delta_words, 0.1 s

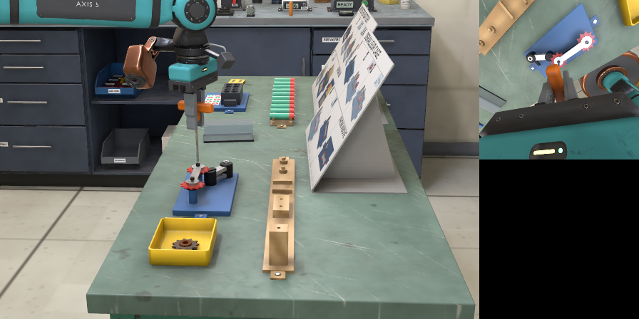R -92 405 1402, 0 100 0, -45 0 -89, 16. Camera 556, 0 33 94, 100 1 0

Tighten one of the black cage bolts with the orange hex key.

R down 2 near 1 tipnear 1 ccw 20 close 16
